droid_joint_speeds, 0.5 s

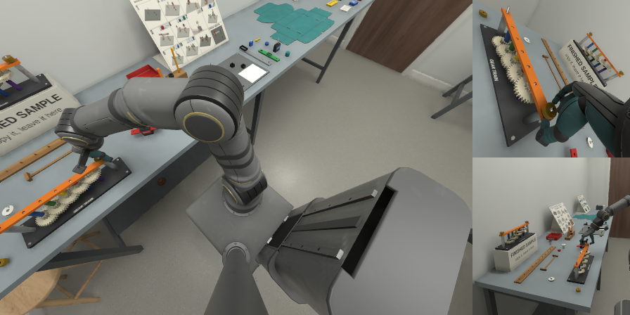R joints 6 9 41 108 -16 29 15, 452 255 91, 0 0 -100, 87 49 0, 21, tips 13 16 91, 14 63 92, 5 36 63. Torso joints 419. Base. Camera -17 114 551, 31 -32 -90, -72 -69 0

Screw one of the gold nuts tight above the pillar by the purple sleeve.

[0.00, 0.00, 0.00, 0.00, 0.00, 0.00, 0.00, 0.83, 0.002, 0.010, 0.000, 0.002, -0.011, 0.002, 0.000, 0.000, 0.000, 0.000, 0.000, 0.000, 0.000]
